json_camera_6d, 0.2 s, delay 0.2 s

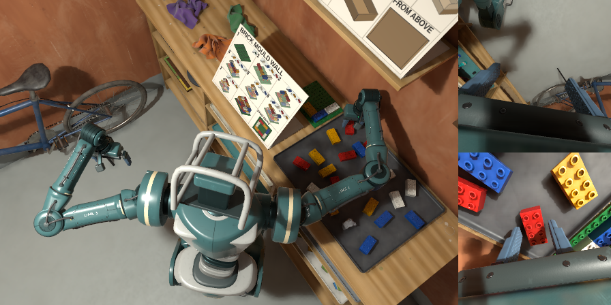R 508 -114 1473, -1 42 91, -99 -13 5, 46. L -431 30 1313, 0 42 91, -99 -11 6, 110. Base. Camera 1320, 0 -42 -91
{"right": {"position": [0.508, -0.114, 1.473], "rotation": [-0.137, 0.901, -0.413, -0.991, -0.127, 0.052], "gripper": 0.046}, "left": {"position": [-0.431, 0.030, 1.313], "rotation": [-0.127, 0.901, -0.416, -0.992, -0.114, 0.055], "gripper": 0.110}, "base": [0.000, 0.000, 0.000]}

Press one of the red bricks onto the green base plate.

{"right": {"position": [0.508, -0.111, 1.480], "rotation": [-0.137, 0.901, -0.412, -0.990, -0.128, 0.052], "gripper": 0.046}, "left": {"position": [-0.431, 0.030, 1.313], "rotation": [-0.127, 0.901, -0.416, -0.992, -0.114, 0.055], "gripper": 0.110}, "base": [0.000, 0.000, 0.000]}
